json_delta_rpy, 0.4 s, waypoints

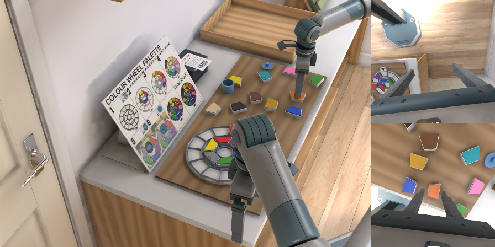R 443 -382 61, 0 1 -100, 16 -99 -1, 57. L 404 446 334, 0 0 -100, 0 100 0, 128. Base. Camera 236 1160 1302, 29 -67 -68, -93 -38 -3

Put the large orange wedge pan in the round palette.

{"right": {"position": {"x": -0.8, "y": -3.2, "z": -27.6}, "rotation": {"roll": -0.4, "pitch": 0.3, "yaw": 0.5}}, "left": {"position": {"x": 0.5, "y": 0.3, "z": -0.3}}}
